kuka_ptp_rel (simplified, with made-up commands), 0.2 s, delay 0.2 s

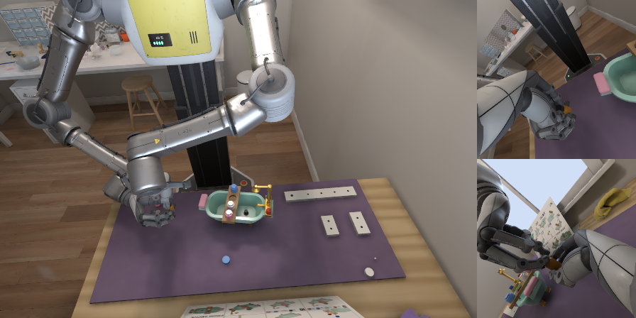R joints 20 42 -75 92 58 30 66, 497 -66 103, 0 100 -9, 100 0 0, 15, tips 16 36 134, 26 67 135, 6 67 135, -11 44 64. L joints 68 19 -83 87 100 -73 -97, 496 -67 142, 14 -9 -99, 98 18 12, 7, tips 16 -36 134, 26 -61 136, 7 -58 135, -11 -47 61. Torso joints 895. Base. Camera 947 163 780, -69 1 -72, 6 100 -5

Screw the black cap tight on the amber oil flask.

R: GRIP(0.5)
R: SET_ring({ring_x 0.0, ring_y 0.5, ring_z -1.0})
L: PTP_REL {A1 0.76, A2 -1.24, A3 -0.45, A4 -1.10, A5 0.14, A6 -2.66, A7 -4.38}
L: GRIP(0.0)
L: SET_thumb({thumb_x 0.0, thumb_y -1.0, thumb_z 0.0})
L: SET_index({index_x -0.4, index_y 1.3, index_z -0.2})
